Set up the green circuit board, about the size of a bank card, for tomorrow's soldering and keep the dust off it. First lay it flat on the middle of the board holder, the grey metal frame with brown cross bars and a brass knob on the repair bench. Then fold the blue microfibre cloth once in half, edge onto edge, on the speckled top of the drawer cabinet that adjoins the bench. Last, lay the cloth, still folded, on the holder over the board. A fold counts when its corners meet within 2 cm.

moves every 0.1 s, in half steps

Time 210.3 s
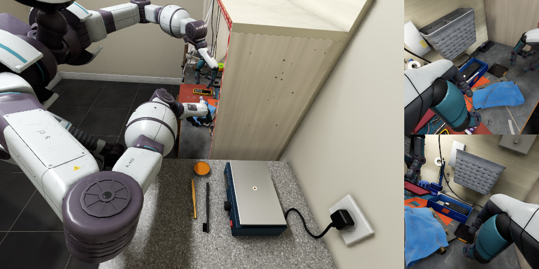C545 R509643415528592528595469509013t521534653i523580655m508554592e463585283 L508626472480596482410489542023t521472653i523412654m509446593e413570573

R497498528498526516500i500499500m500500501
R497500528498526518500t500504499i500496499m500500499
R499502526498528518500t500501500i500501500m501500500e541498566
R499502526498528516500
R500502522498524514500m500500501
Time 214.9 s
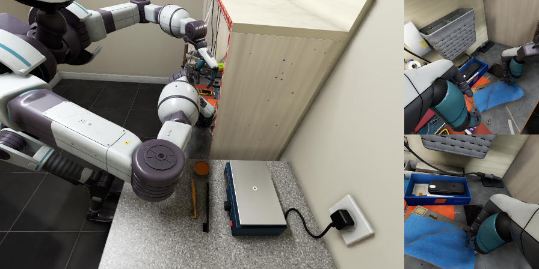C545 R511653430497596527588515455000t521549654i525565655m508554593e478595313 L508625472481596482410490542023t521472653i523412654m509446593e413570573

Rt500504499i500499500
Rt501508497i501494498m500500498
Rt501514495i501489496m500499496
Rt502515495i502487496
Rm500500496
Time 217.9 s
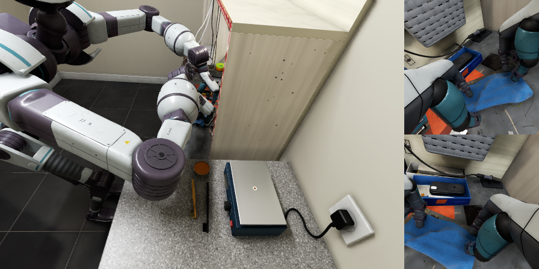C545 R509650430497596527588515455010t521537653i523580656m509554589e479595313 L513651462481597483410490542023t521472653i522412655m509446593e424578568

R494478503t500499500i500500499m500500503
R494478503 Li499498500
R498486502m500500502
hold
hold
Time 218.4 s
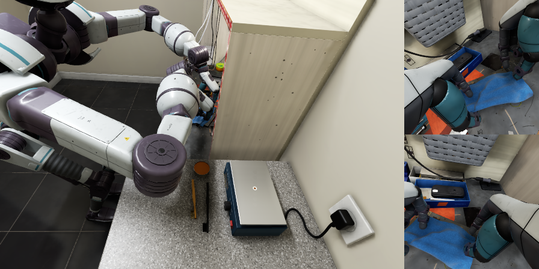C545 R508646431497596527588515455011t521536653i523580655m509554593e479592314 L513651462481597483410490542023t521472653i522412655m509446593e424578568

hold
R499498494497492494500 Li499498499
R500494486497484490500
R499490476496476484500
R499490472496472482500e483478454
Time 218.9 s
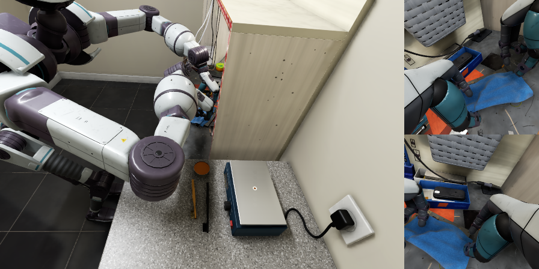C545 R509645428501597525593508464011t521536653i523580655m509554593e478590309 L513652462481597483410490542023t521472653i522411654m509446593e424578568

R499490470494470481500 Li499499501
R501492470494470481500
R501494470498470478500
R501498470500470478500
R499500472502472478500e463494438
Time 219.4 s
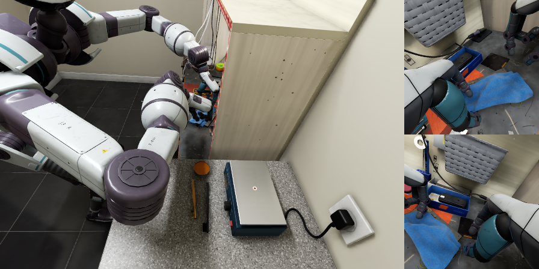C545 R509642420513597522599489491011t521536653i523580655m509554593e471586295 L513651462481597483410490542023t521472653i522411655m509446593e423578568

R499502474504472477500
R499504474503472475500
R499506470503472475500
R499506470504472477500
R501506472504474477500e445508438
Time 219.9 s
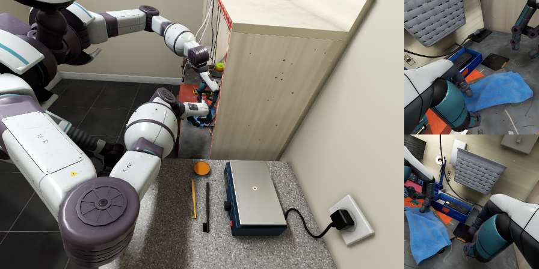C545 R509643413527592528593468516011t521536653i523580655m509554593e459588279 L513651462481597483410490542023t521472653i522411655m509446593e423578568

R500504478504478481500e452506449
R500504484502482486500e464504464 Li499500500
R501504492e479504478
Re493502493
R500500500502500500500
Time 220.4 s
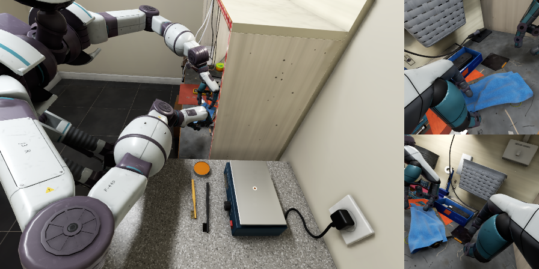C545 R510644410533588533587458527011t521536653i523580655m509554593e452588271 L513652462481597483410490542023t521472653i522411655m509446593e424578568

hold
hold
R502500500 L500496500
L498490500i499500500
L492490497i500501500
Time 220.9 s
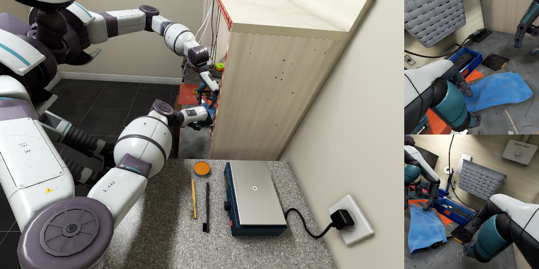C545 R510644410533588533587457526011t521536653i523580655m509554593e451589271 L513651462481597483410490542023t521472653i522411655m509446593e423578568

L485494496
L488504497
L494512501
L498512500
hold
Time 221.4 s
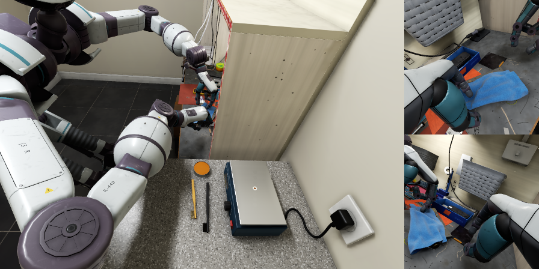C545 R510644410533588533587457526011t521536653i523580655m509554593e451589271 L510651461481597483410490542023t521472653i522412655m509446593e422579568

L500502504i500499500
L505502509
L508502513
L508502513
hold
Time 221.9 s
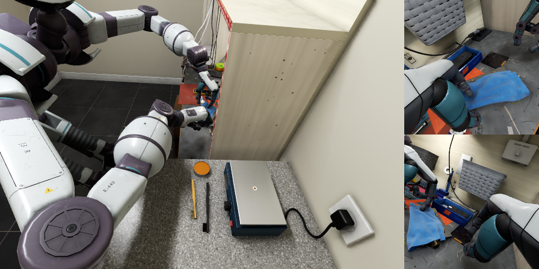C545 R510644410533588533587457526011t521536653i523580655m509554593e451589271 L511652464481597483410490542023t521472653i522412655m509446593e421579569

hold
L500502500
hold
Li499499500
R501500506501506506500
R504498514499514510500
R504496522500522514500
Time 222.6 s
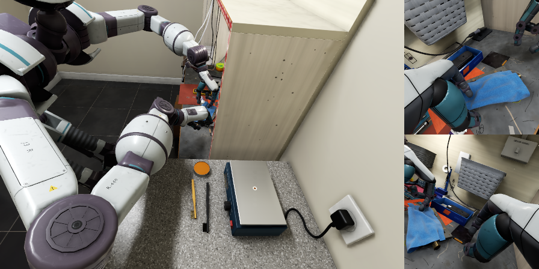C545 R510643411532589532589461522011t521536653i523580655m509554593e454589273 L512652464481597483410490542023t521472653i522412655m509446593e421579569

R505496526498526518500e550496555
R505496528498528520500e555490562
R507494527498530520500e553492565 Li499498500
R507498525498530520500e550496567
R507498525496530521500
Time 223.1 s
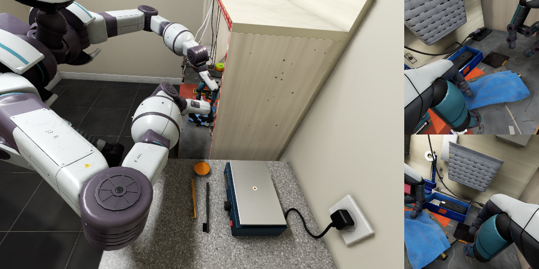C545 R511642417523594526597477498011t521536653i523580655m509554593e466588288 L512652464481597483410490542023t521472653i522412654m509446593e421579569

R507498523496530521500
R505500524498530520500
R505506526498530518500
R505514530500530516500e534510567
R507522529502532514500 Li499499501
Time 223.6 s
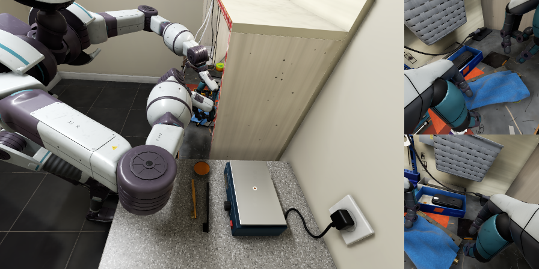C545 R512644423512597521596494472011t521536653i523580655m509554593e476590304 L512652464481597483410490542023t521472653i522411654m509446593e421579569

R509528527501530512500
R506528521501526508500
R506524513501520506500
R503520508502510504500
R500518504502502504500
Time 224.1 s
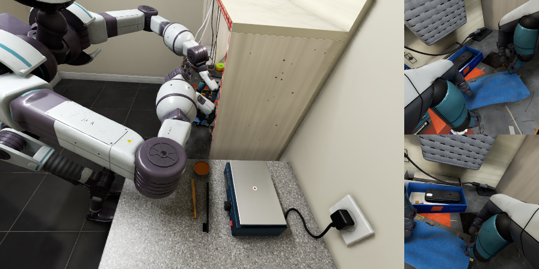C545 R513650428509597521588502453011t521536653i523580655m509554593e479596315 L512651464481597483410490542023t521472653i522412655m509446593e421579569

R498514502e500500502
R496510502500500500500
R494508503 Li500498499
R494508503
R496506502500500498500
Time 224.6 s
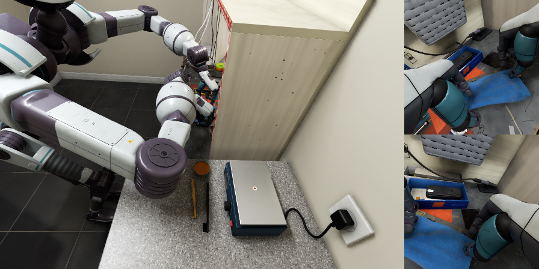C545 R512653429508597521588503453011t521536653i523580655m509554593e479597315 L512652464481597483410490542023t521472653i522411654m509446593e421579569

hold
R498504500
R498504500
R498504500498500500500 Li499499501
Rt500499500
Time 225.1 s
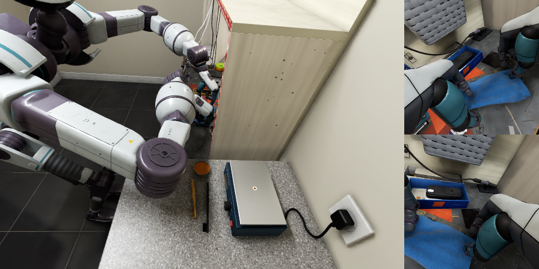C545 R512653429509597521588502453010t522537653i523580655m509554593e479597316 L512652464481597483410490542023t521472653i522411655m509446593e421579569

hold
R500504500500502500500 Li499499500
R498502498500516498500
R496502496498530498500
R493502495500536500500t499498500e510506537 Li499500500
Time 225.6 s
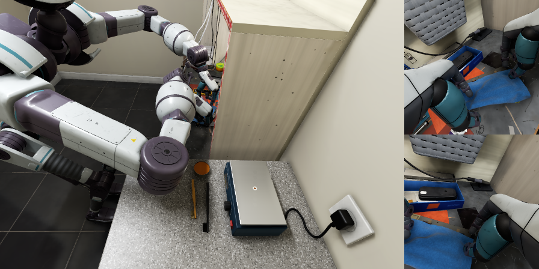C545 R511653428513597519581501441011t522536653i523580655m509554593e480599319 L512652464481597483410490542023t521472653i522411655m509446593e421579569

R493504495502538504500e516480532
R497504492507536509500e514462519
R499506492514532515500t499499501e506474501
R501508490518528520500
R501508490522524520500
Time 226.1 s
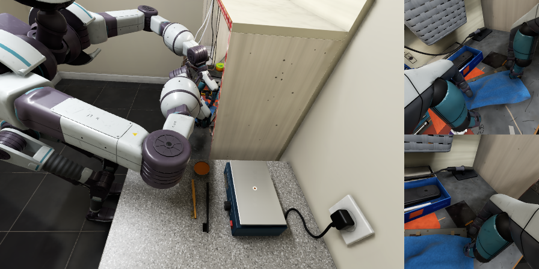C545 R510654427508596528559518421012t521535654i523580655m509554593e481595321 L512651464481597483410490542023t521472653i522412655m509446593e421579569

R501508494522518518500
R501506494520514514500
R500504498513508509500t500501500
hold
hold
Li500499500
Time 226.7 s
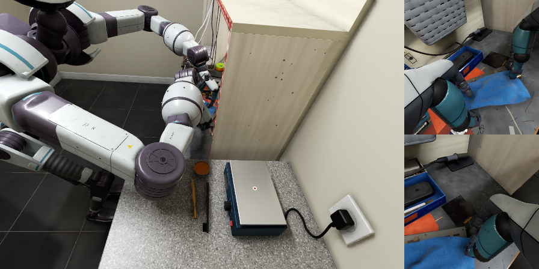C545 R510655426503592539550532420011t521535654i523580655m509554593e478601316 L512652464481597483410490542023t521472653i522412655m509446593e421579569

hold
Rt500501499
R500502500502502502500t500506499i500498500 L500498500
R498502500506504503500i500496500 L500490498e502490500
R498502502507504505500 L506486495498500500500t500497500i500503500
R496500502507504505500t500504500i501496500 L511490491496502496500t500493500i501507500
R496498504502504502500i501496500 L515500490495504494500t500490500i501510500
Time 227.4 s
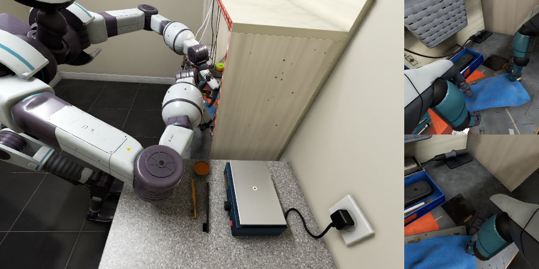C545 R509655427501591542547537420004t522541653i524576655m509554593e477603314 L513649463482597481410491543019t521469653i522414655m509446593e422578569

R497498506498504496500t500503500i501496500 L517504492495504494500t500499500i500502500
R495496509491504495500t499504500i500496500 L519502492495504494500t500495499i500505499m500500498
R495494507487502493500i500496500e515482530 L519502490493502495500t500499500i500502500m499500500
R497496506487500493500t500504500i500496500 L517502490493502495500t500497500i500504500m500500501
R498498504t500504500i500496500 L517502490493504495500t500501500i500499500m500500501
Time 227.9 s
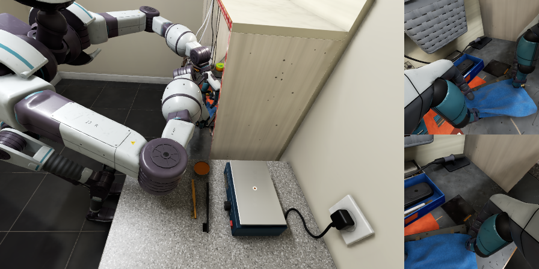C545 R508654428506593536547529416000t521546653i524570655m509554593e480600320 L517650460485596477411497546009t522463653i523421655m508446592e424579567

R500500502t500504500i500495500 L513504492495504494500t500496499i500504499m500500499
Rt500504500i501495500 L508508495t500500501i500501500m500499500
Rt500505500i501494499 L502510498500500496500t500501500i500499500
Rt500506499i501493498 L500510500t500496499i500504499m500500499
Rt500504499i500496499 L498510502t500499500i500499500m500500501
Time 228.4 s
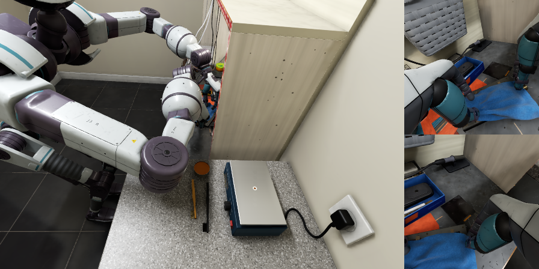C545 R508654428507593535547528416000t521549654i525568656m509554593e480600320 L519652459488596476412501547007t522461653i524423654m509445592e424581567

R500502502t501508497i502491497m500500499 Lt500496500i500503500m500500499
Rt501513496i502487496m500499496 Lt500493499i501506499m500500496
Rt502515495i503484495 Lt500491497i501510497
Rt501515495m500500496 Lt500493498i501507498m500500496
Rm500500496 Lt500499500i500501500m500500496
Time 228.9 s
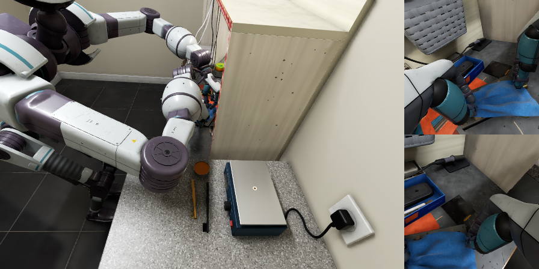C545 R508654428506593535547528416000t521548654i526566656m509554589e480600320 L519652459488596476412501547000t522452650i525432652m509445588e424581567

Rt501516495m500500496 Lt499503502i499496502m500500496
Rm500500496 Lm500500496
Rm500500496 Lt500502501m500500497
Rm500500496 Lm500500499
Rm500500496 Lm500500502
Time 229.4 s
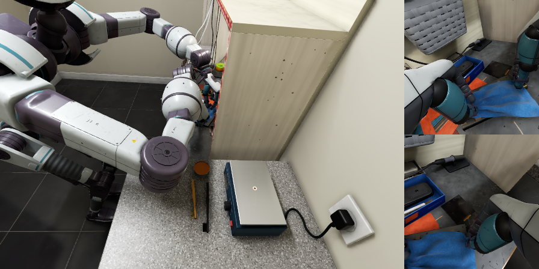C545 R508654428506593535547528416000t521549654i526566656m509554582e480600320 L519652459488596476412501547000t522454652i524429654m509445583e424581567

Rm500501497 Lt500502501i500499501m500500503
R500498502 L502502500503500506500i500498501m500500504
R500492502498500498500m500502499 L502504498505500511500m500500504
R498486502496496496500 L502504498505500511500i499500500
R496482504494490497500t501515495 Lm500500502
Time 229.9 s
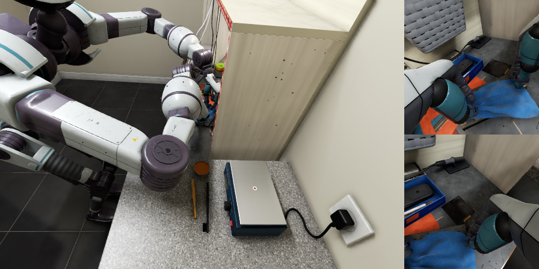C545 R508652429507594534548527416000t521549654i526566656m509556579e480599321 L519652459483596478412495547000t522455653i524428654m509445588e427581566

R495484507491486495500t501513496i501488496 Li500499500m500500502
R491488511489482495500t500509497i500491497
R487492511491482495500m500500501
R485496512493482495500i501491497m500499502 Lm500500501
R485500510493480495500e505482508
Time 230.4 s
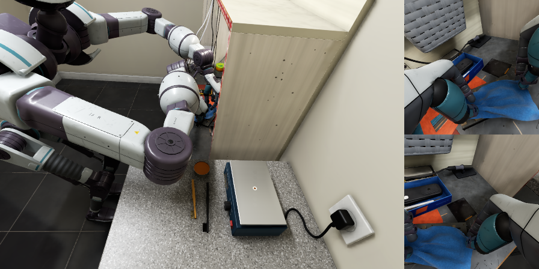C545 R505649431507596528561518423000t520549654i525567656m509556580e482595324 L519652459482596478412495547000t522456653i525428654m509445590e427581565

R487502511493480495500m500500502
R489500511495484494500m500500501
R491502507498488496500
R496502502498492498500
Rt502509498
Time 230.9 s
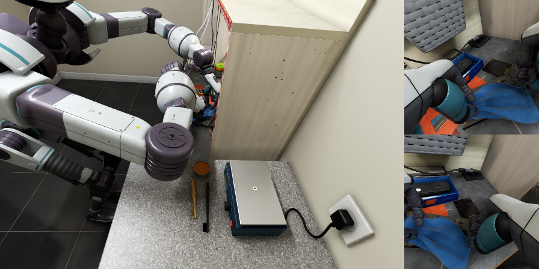C545 R503650433507597525571512431000t520549654i525567656m509555581e483592325 L519652459482596478412495547000t522456653i524428654m509445591e427580565

R500500502
hold
R500500500
Lm500500501
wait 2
R498500502502500502500 Lt500501500
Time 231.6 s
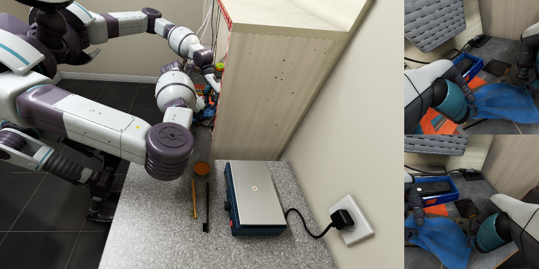C545 R503650433507597525571512431000t520550654i524568656m509555581e483592325 L519652459482596478412495547000t522456653i524428654m509445592e427580565

R495498507507500507500 L498502502t500503500i499496501
R491500507509500509500 L496502502t500506500i499494501m500500501
R491504507507500507500 L494504503
R494508505505500506500 L494504503t500505500i499494500
R498512502505500506500 L496504502t499504501i499494501
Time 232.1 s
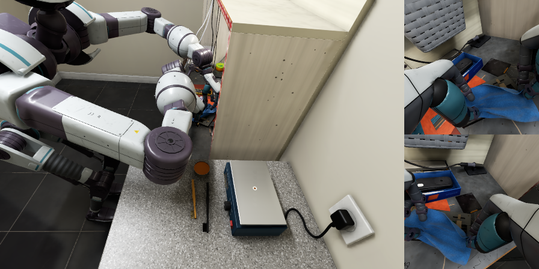C545 R500650435501595530570520432000t520550654i524568656m509555581e482595324 L518652459483596478412495547007t522462653i524424654m509445593e426580566

R500514500504500504500 L496504502
R502512500
R502508500 Lt500501500i499496501
R502506500
Re502494498 Lt500500499
